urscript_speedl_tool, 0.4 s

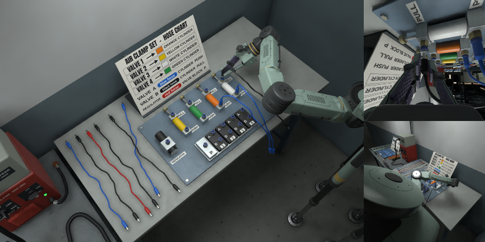R 144 1277 979, -74 62 -26, 33 -1 -94, 13. Base. Camera 2236, -4 87 49, 100 5 0

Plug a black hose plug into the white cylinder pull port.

speedl(in_tool([0.012, 0.000, 0.012, -0.01, 0.01, 0.01]), a=5)
rq_move(255)
set_base([0.000, 0.000, 0.000])
